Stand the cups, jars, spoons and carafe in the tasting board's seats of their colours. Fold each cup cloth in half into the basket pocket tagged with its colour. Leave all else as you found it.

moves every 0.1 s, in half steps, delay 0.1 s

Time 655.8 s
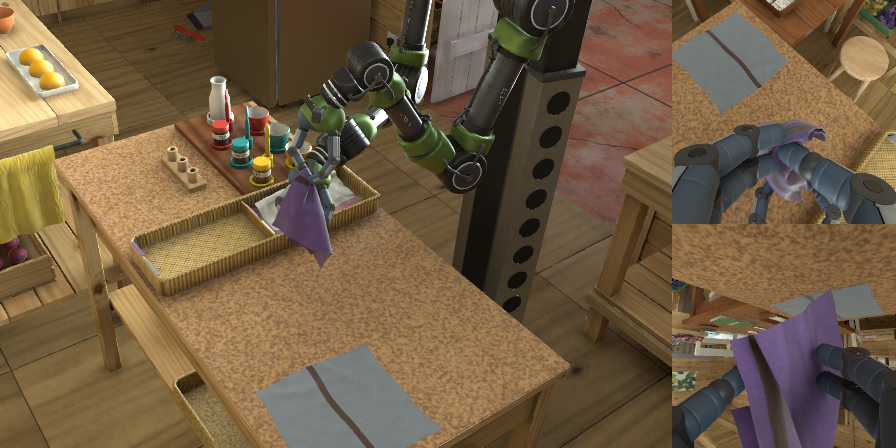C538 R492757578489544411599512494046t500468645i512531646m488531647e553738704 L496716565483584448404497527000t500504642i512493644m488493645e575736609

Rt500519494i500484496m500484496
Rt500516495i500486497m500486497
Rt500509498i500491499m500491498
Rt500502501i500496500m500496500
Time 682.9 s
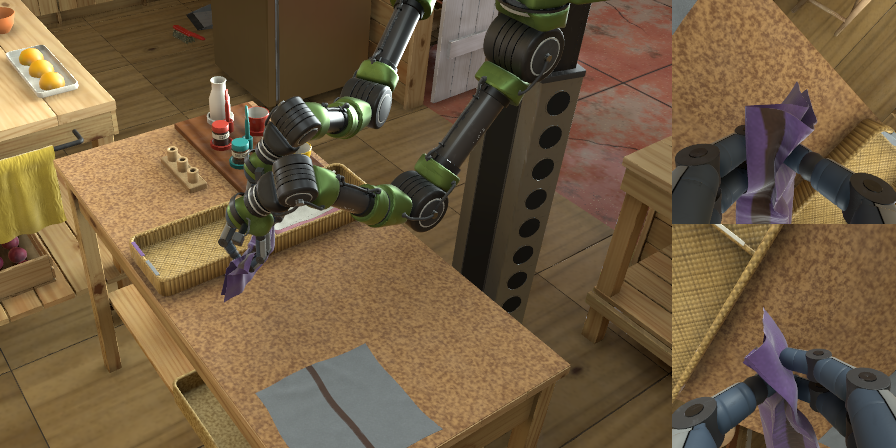C538 R475755581507599492597491476000t500495642i512505644m488506645e526727654 L464755544483599499406484530000t500504642i512494644m488493645e552744584

hold
hold
R502500502500500500500
hold
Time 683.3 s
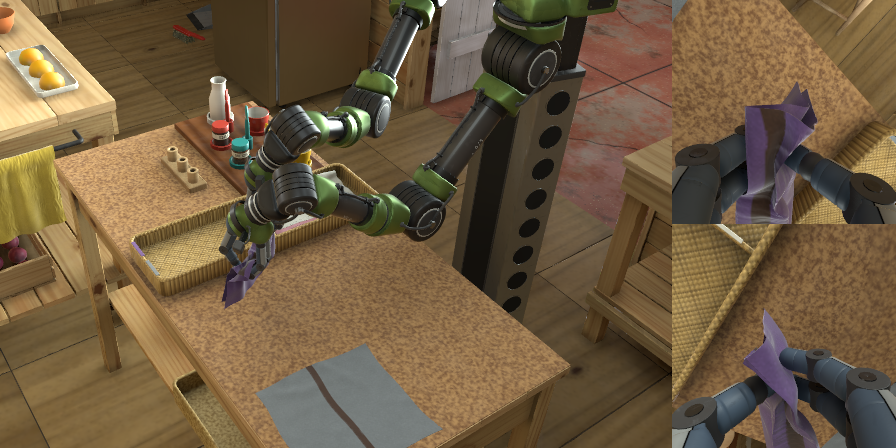C538 R475759581507599492597491476000t500495642i512505644m488506645e526732654 L464759544483599499406484530000t500504642i512494644m488493645e551749583

hold
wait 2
L500498502
L498498504
R499502506500506500500 L489502507500506500500
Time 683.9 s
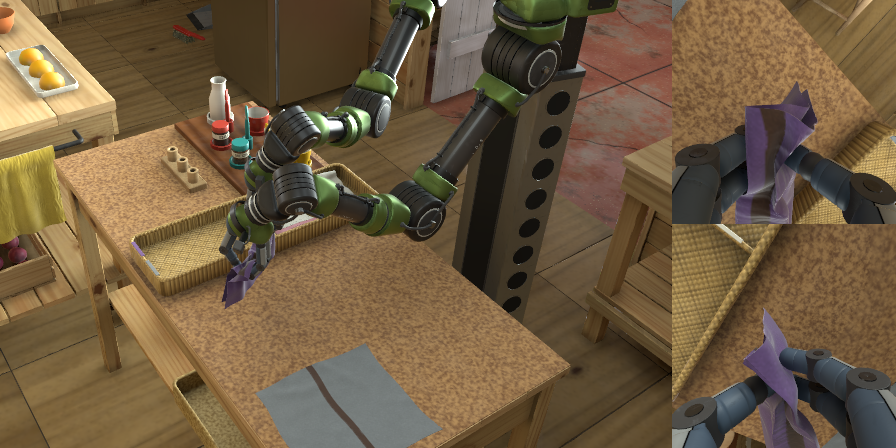C538 R475759581507599492597491476000t500495642i512505644m488506645e526731654 L464759544483599499406484530000t500504642i512494644m488493645e551749583

R497506510500512500500 L481506510500512500500
R495512512500520500500 L472510516500518500500
R495516512500524500500 L466514519500522500500
R493518511500526500500 L462516523500524502500
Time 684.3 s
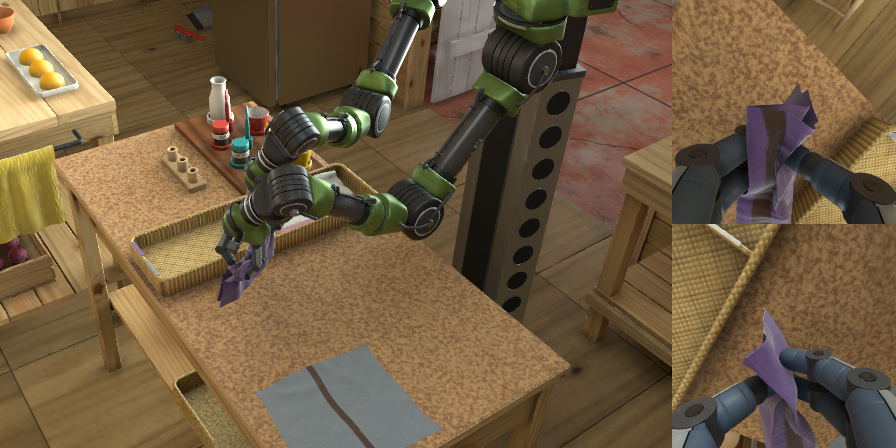C538 R475760582507599492595491471000t500495642i512505644m488506645e526732654 L461760545484599500407484534000t500504642i512494644m488493645e550748583

R493518511500528500500 L457518526502526502500
R491520511500530500500 L455518530502528502500
R493522511500530498500 L457520532502528502500
R493524513500530498500 L459520532502528502500
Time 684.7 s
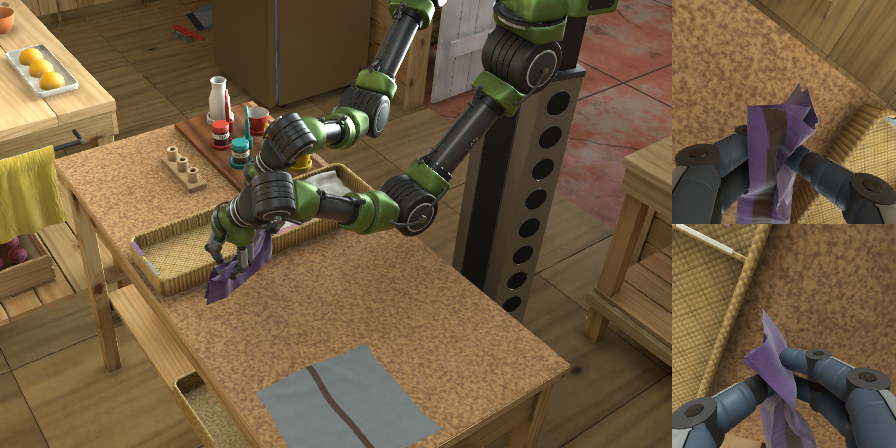C538 R474763583506599491590491457000t500495642i512505644m488506645e525731654 L455763549483599503413484547000t500504642i512494644m488493645e546745583

R490524517500528498500 L461522535502526502500
R490526519500526500500 L463524537502526504500
R490528521500522500500 L464524539502524504500
R490528523498520500500 L464528539501522506500
